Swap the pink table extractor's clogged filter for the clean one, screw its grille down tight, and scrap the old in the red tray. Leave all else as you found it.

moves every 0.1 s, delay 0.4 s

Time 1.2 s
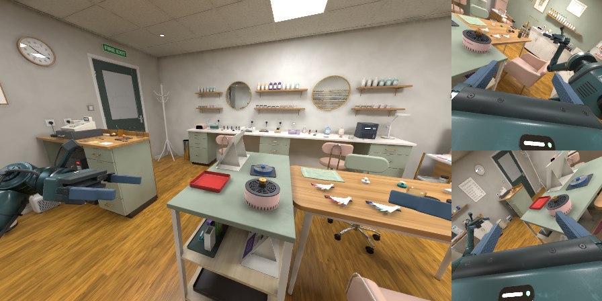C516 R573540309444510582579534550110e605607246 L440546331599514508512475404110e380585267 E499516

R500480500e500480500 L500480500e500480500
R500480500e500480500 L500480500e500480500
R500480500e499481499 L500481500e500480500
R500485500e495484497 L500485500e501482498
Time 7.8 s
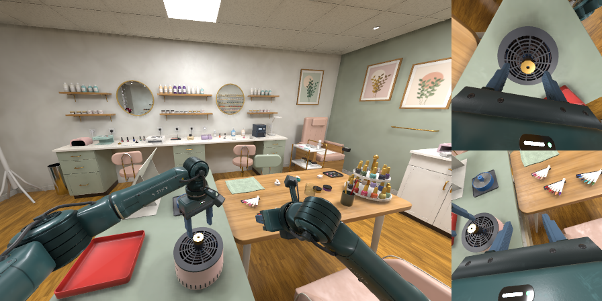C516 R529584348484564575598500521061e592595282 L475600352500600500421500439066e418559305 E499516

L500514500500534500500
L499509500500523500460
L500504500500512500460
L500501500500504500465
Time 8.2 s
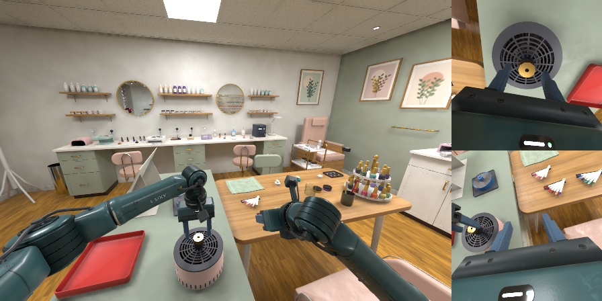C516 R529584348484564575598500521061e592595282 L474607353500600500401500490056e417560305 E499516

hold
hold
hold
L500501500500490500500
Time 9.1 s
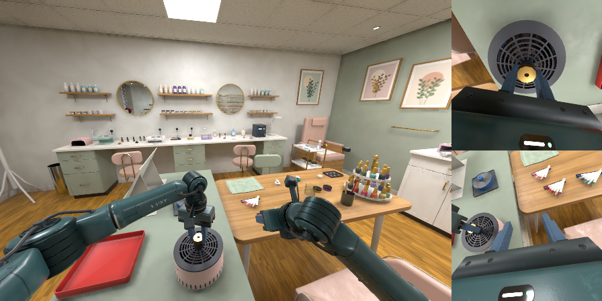C516 R529584348484564575598500521061e592595282 L474611353500600500402500522034e417561305 E499516

L500501500500442499500e502510499
L500501500500443499500
L500501500500443499500
L500501500500442499500
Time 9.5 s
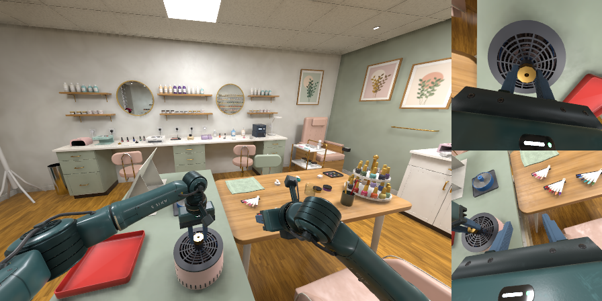C516 R529584348484564575598500521061e592595282 L474611353500600500409500458034e417563305 E499516

L500501500500442499500
L500501500500443499500
L500501500500442499500
L500501500500442499500
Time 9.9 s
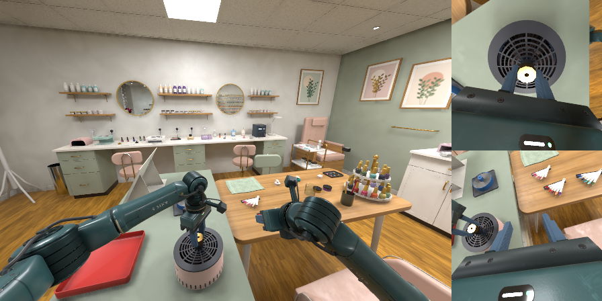C516 R529584348484564575598500521061e592595282 L474611353499600500470500405034e418566304 E499516

L500501500500442499500
L500501500500443499500
L500501500500442499500
L500501500500443499500e499502499
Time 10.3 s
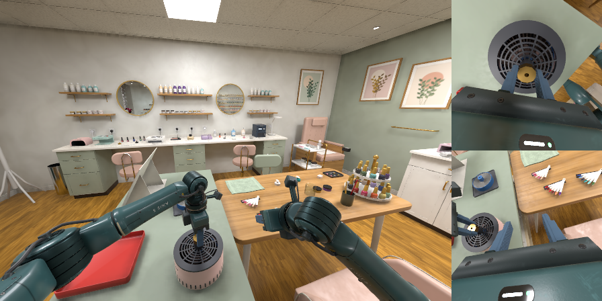C516 R529584348484564575598500521061e592595282 L474611353499600500560500420034e419568304 E499516

L500501500500442499500
L500501500500443499500e498501499
L500501500500442499500e497499499
L500501500500442498500
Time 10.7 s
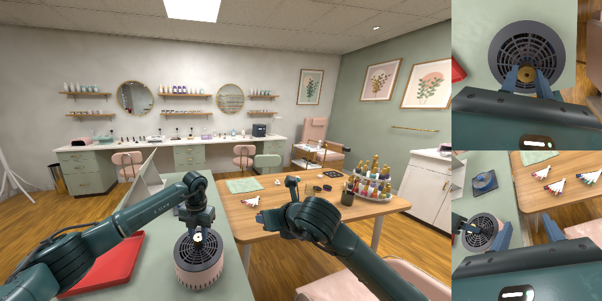C516 R529584348484564575598500521061e592595282 L474611353499600500598501480034e420570303 E499516

L500501500500443499500
L500501500500443499500e498501499
L500501500500443499500
L500501500500446499500
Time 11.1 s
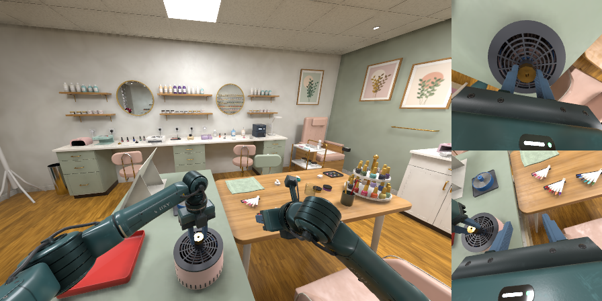C516 R529584348484564575598500521061e592595282 L474610353499600500580501560034e419570304 E499516

L500501500500459499500
L500501500500475499514
L500501500500489500508
hold
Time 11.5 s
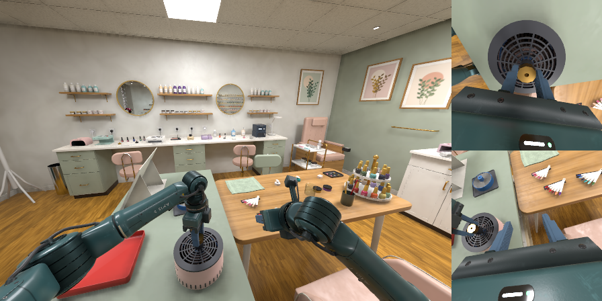C516 R529584348484564575598500521061e592595282 L473610353499600500509500600034e419570303 E499516

hold
L500499500501504499500
L500500500501522499500
L500500500500543500500
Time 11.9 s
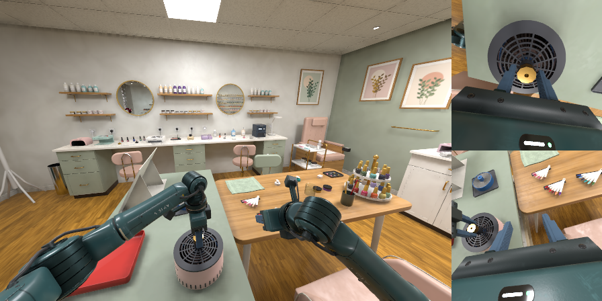C516 R529584348484564575598500521061e592595282 L474611353499600500468500595042e420572303 E499516

L501500500500553501500
L501499501501555500500
L500500500500555500500
L500500500500555500500
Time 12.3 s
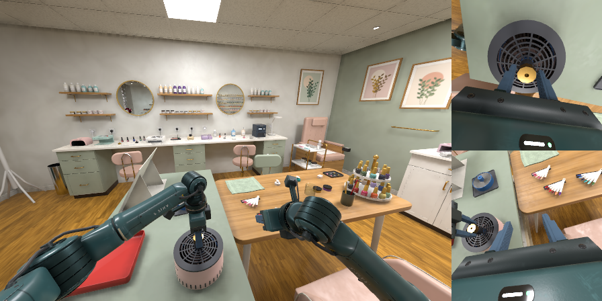C516 R529584348484564575598500521061e592595282 L473611353500600500480500598042e419572303 E499516

L500500500501555500500
L500500500501555500500
L500500500500555500500
L500500500500555500500
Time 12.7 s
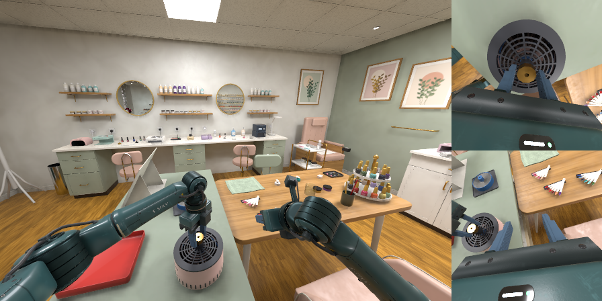C516 R529584348484564576598500521061e592595282 L474611353500600500555500583042e418568304 E499516

L500500500501555500500
L500499500501555500500
L500500500501556500500
L500500500500556500500
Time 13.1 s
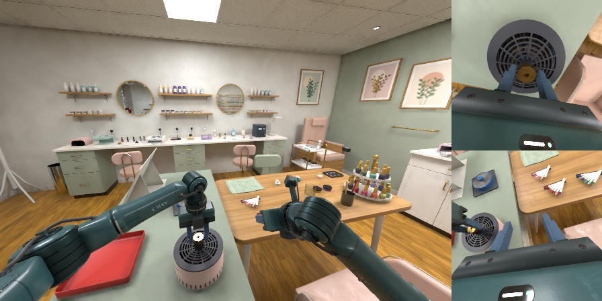C516 R529584348484564575598500521061e592595282 L474611353500600500598500518042e418566304 E499516

L500500500500555501500
L500500500501555500500
L500500500501555500500
L500500500500555500500
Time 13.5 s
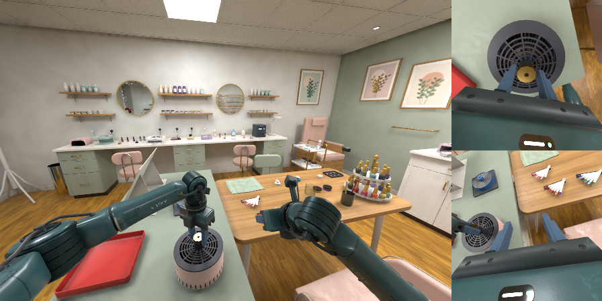C516 R529584348484564575598500521061e592595282 L474611353500600500581500441042e417563304 E499516

L500500500500555500500
L500500500500555500500
L500500500501555500500
L500500500501555500500
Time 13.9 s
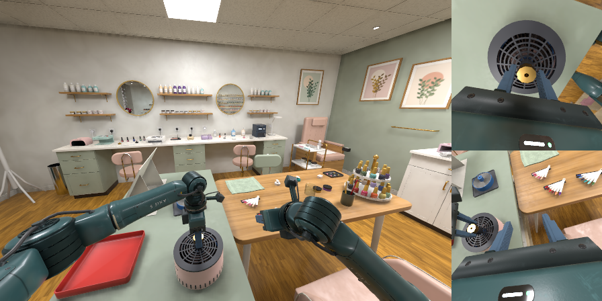C516 R529584348484564575598500521061e592595282 L474611353500600500513500401042e416561304 E499516

L500500500500555501500
L500500500500556501500
L500500500500556500500
L500500500501555500500
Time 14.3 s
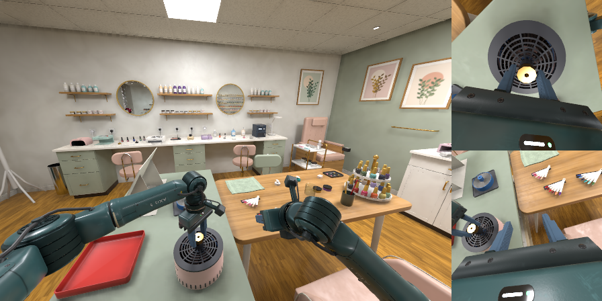C516 R529584348484564575598500521061e592595282 L474611353500600500437500422042e416560305 E499516

L500500500501555500500
L500500500500551500500
L500500500500533500500
L500500500500513500500
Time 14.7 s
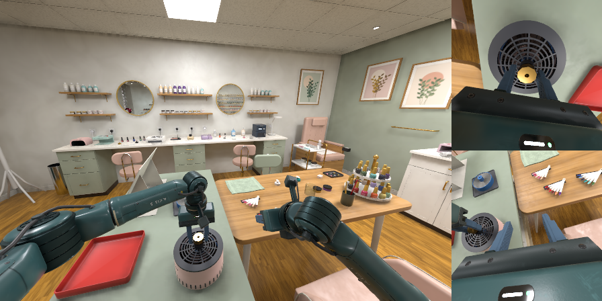C516 R529584348484564575598500521061e592595282 L474611353500600500400500492042e416558305 E499516

hold
L500500500500499500460
L500500500500499500460
L500500500500500500461
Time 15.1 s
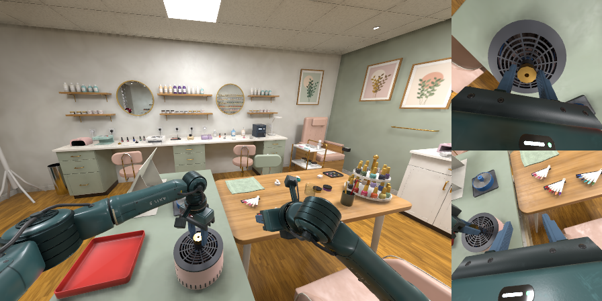C516 R529584348484564575598500521061e592595282 L474611353500600500417500556042e416557305 E499516

hold
hold
hold
hold
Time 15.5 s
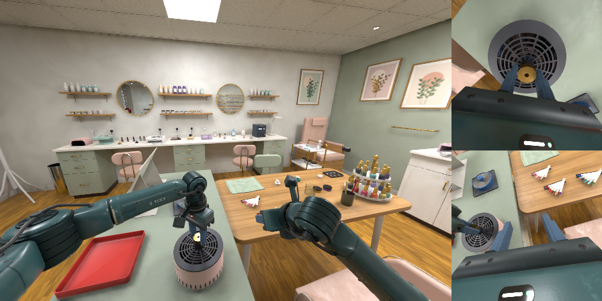C516 R529584348484564575598500521061e592595282 L474611353500600500418500557034e416557305 E499516

hold
hold
L501500499
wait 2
L501500499500490500500
L501500499500478500500
L501500499499462500500
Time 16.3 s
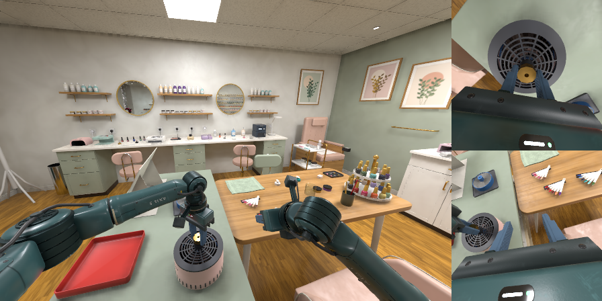C516 R529584348484564575598500521061e592595282 L474611353500600500418500558034e416557305 E499516

R500500500 L501500500499450500500
L501500500499444499500
L501500500500442499500
L501500499500442499500
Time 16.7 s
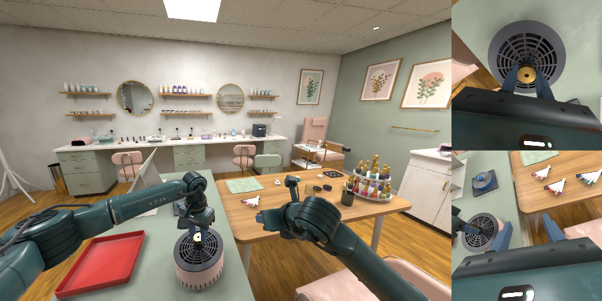C516 R529584348484564575598500521061e592595282 L474611353500600500408500539034e416557305 E499516

L501500499500443499500
L501500499500443499500e501506500
L501500499500442499500
L501500499500442499500
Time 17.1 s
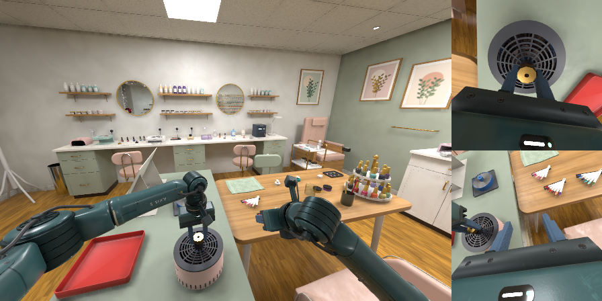C516 R529584348484564575598500521061e592595282 L474611353499600500413500450034e416558305 E499516

L500500499500443499500
L500500499500443499500
L500500499500442499500
L500500499499442499500
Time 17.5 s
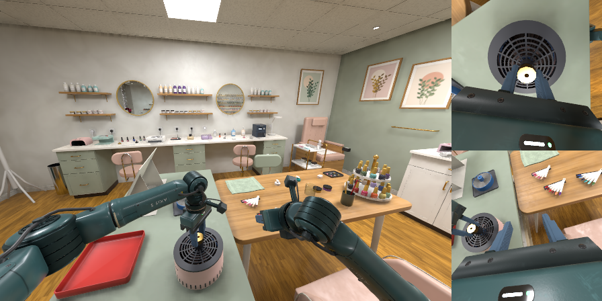C516 R529584348484564575598500521061e592595282 L474611353499600500469500405034e416560305 E499516

L501500499499443499500
L501500499499443499500
L501500499499442499500e501509498
L501500499499442499500
